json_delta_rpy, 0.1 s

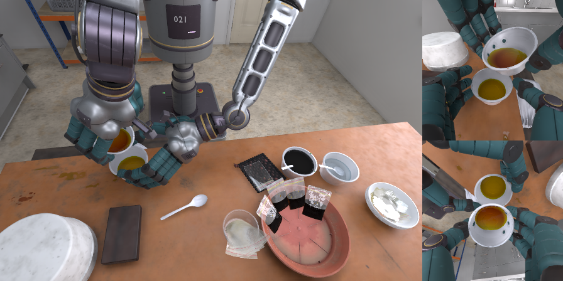R 733 -271 143, -22 -30 -93, 76 -65 2, 91, tips 0 -64 231, 37 44 235, 0 55 235, -37 42 234. L 762 -227 64, 6 -92 -39, -100 -7 0, 112, tips 0 70 232, 37 -66 234, 0 -71 234, -37 -67 234. Camera 1149 -87 625, -59 17 -79, 18 98 7

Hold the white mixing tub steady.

{"right": {"grip": 0.38}, "left": {"grip": 0.48, "thumb": {"thumb_x": 0.0, "thumb_y": 2.1, "thumb_z": 0.1}}}
